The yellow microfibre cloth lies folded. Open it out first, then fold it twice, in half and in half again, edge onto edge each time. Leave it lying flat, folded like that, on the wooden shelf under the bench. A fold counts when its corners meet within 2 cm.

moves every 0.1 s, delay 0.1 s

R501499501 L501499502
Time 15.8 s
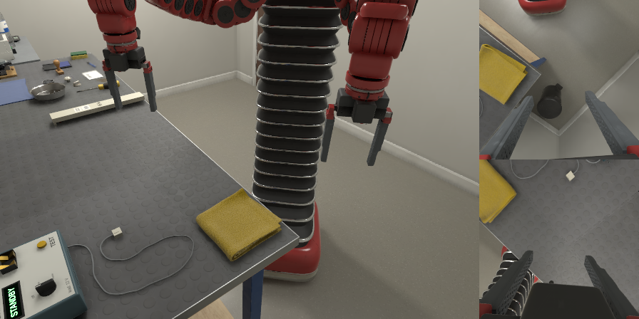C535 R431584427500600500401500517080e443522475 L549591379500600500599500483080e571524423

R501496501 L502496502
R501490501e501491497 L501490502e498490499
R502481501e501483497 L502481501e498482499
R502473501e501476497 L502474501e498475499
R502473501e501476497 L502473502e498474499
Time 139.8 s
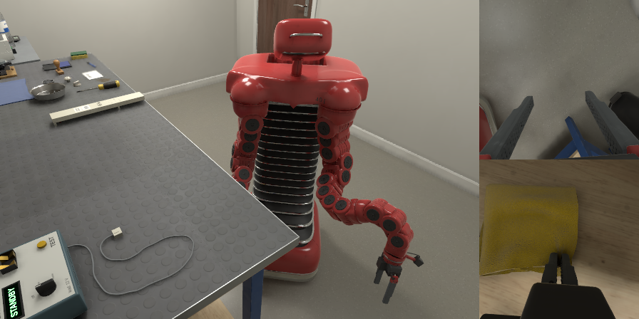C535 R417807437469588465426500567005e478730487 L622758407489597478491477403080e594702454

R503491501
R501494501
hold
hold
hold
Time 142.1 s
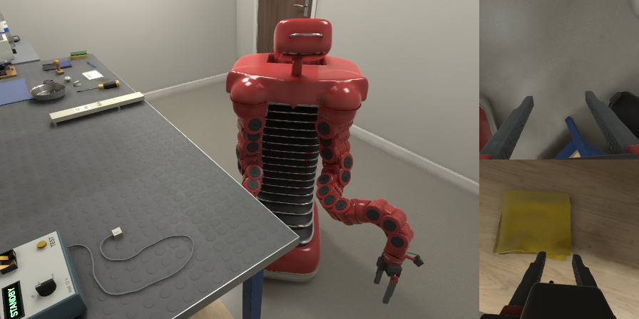C535 R422792445469588465426500567041e490724485 L622758407489597478491477403080e594702454

hold
hold
hold
hold
R501501505500499500500
R501503512499497501500
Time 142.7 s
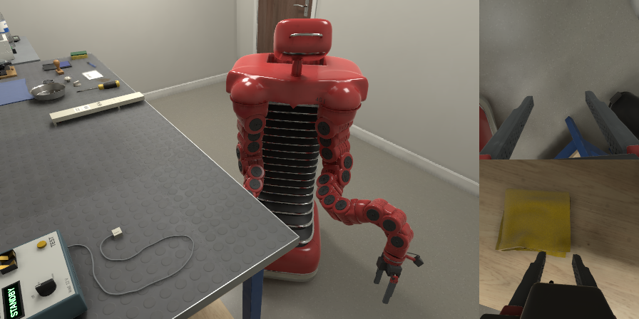C535 R423791446469588465426500567041e491723485 L622758407489597478491477403080e594702454

R501506523499495501500
R502509531499494501500
R501510537499493501500
R501510537498493501500
R501508531499494501500
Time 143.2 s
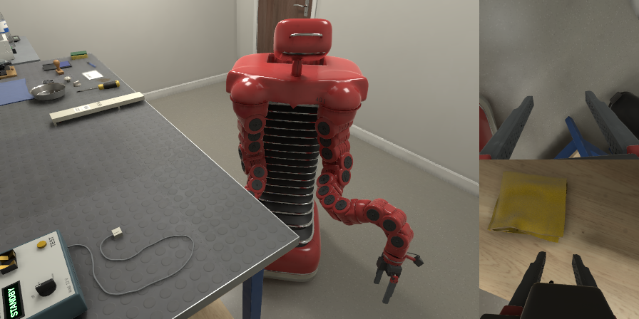C535 R424795458471587461420500560041e493729493 L622758407489597478491477403080e594702454

R502506522499496501500e500508512
R501503512
R500501505500499500500
hold
hold
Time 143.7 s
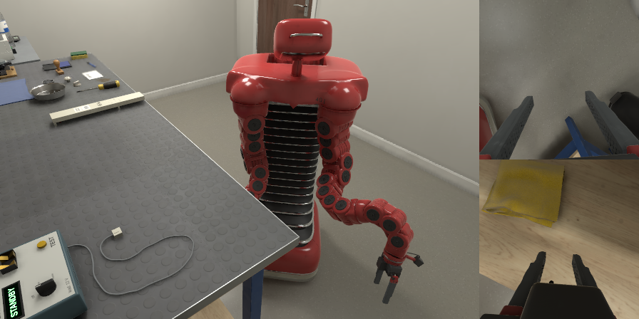C535 R424797464472587459418500557041e493731496 L622758407489597478491477403080e594702454

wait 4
R500500501
hold
hold
hold
R499499492500501500496
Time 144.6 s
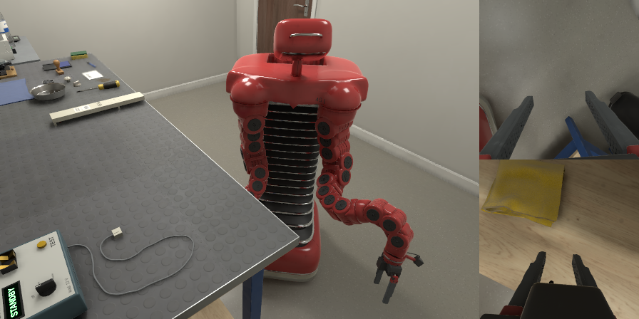C535 R424797464472587459418500557041e493731496 L622758407489597478491477403080e594702454

R499500483500501500492
R500502468501502500500
R500504458501503499492
R500504451501504499500
R500504449501505499492
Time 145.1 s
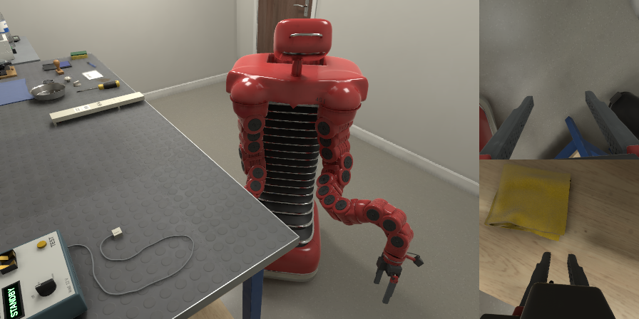C535 R424799453471587461419500559026e492729492 L622758407489597478491477403080e594702454

R500504451
R501505455500504500496
R503509466500503500500
R507513476
R509515485
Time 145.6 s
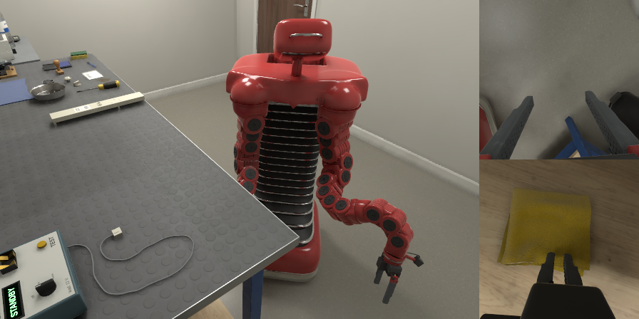C535 R424802433470588464423499563014e486728485 L622758407489597478491477403080e594702454

R509513490
R511509492
R511504492
R512501492
R512500491
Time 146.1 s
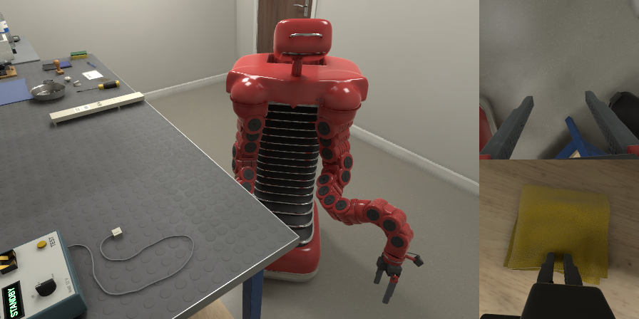C535 R428806429469588464423499564014e485730484 L622758407489597478491477403080e594702454

R513499491
R513499491
R513499491
R512499491
R512499491
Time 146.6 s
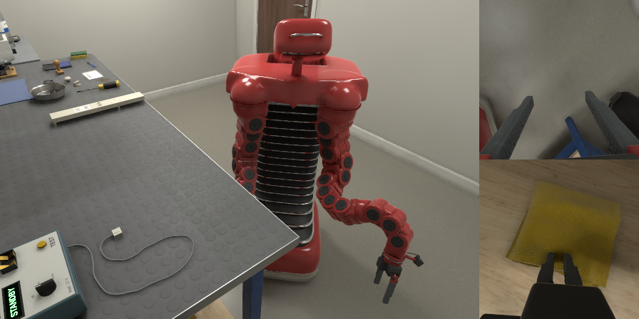C535 R434806425470588464423500564014e488730482 L622758407489597478491477403080e594702454

R511499491
R511499492
R509497493
R506492496
R504485498500500500505e507489495
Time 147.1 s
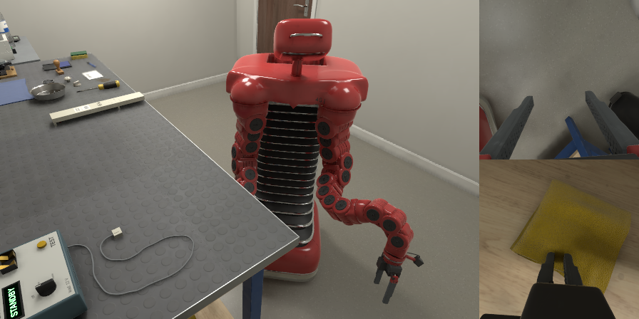C535 R438806421470588464423500564014e491730481 L622758407489597478491477403080e594702454

R502478503
R500474509500500500524
R493475521e513492503
R485476532500500500527e509496508
R481480541500500500500
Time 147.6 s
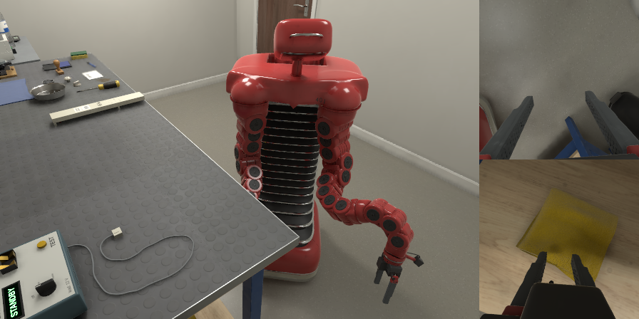C535 R437796426470588463423500564052e497724481 L622759407489597478491477403080e594702454

R480482543500500500518
R482485537
R486488528
R491493517
hold
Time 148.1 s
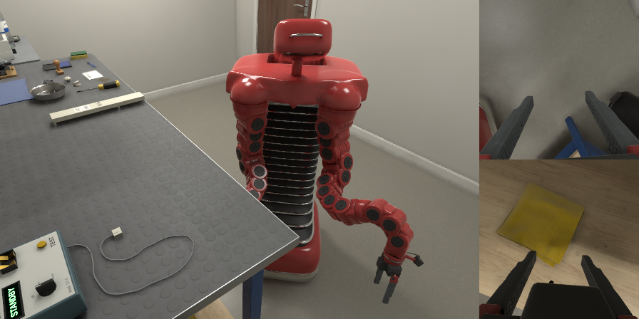C535 R431790441470588463423500563070e497724485 L622758407489597478491477403080e594702454

hold
hold
R502498505
R505497511
R510496522499501501500e516505512
R514494530e522507519
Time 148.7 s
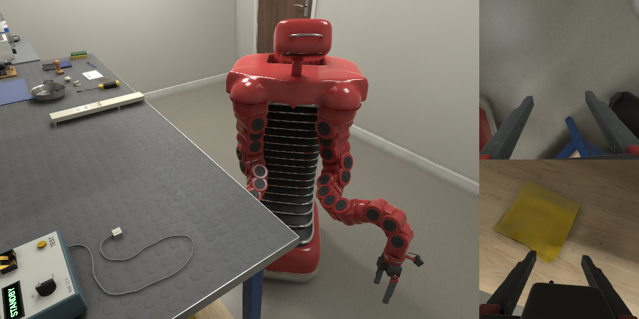C535 R431790443470588464423500564070e498724485 L622758407489597478491477403080e594702454

R515492537499501502500e525506522
R516492536499500501500e524502521
R514495530499500501500e519500516
R509496522
R504497511
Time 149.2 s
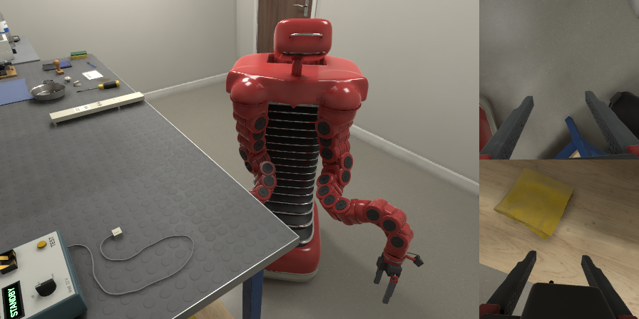C535 R438788457468587462423500564070e508725494 L622758407489597478491477403080e594702454

hold
hold
hold
hold
hold
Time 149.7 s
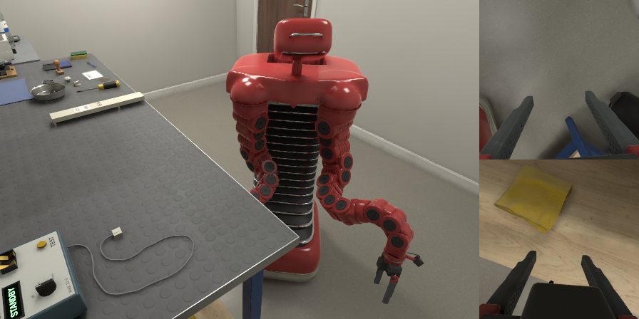C535 R439787460468587462423500564070e510725495 L622758407489597478491477403080e594702454

hold
hold
hold
hold
hold
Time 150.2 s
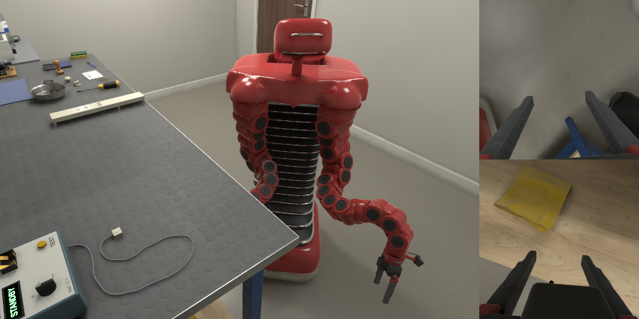C535 R439787460468587462423500564070e509725495 L622758407489597478491477403080e594702454

done
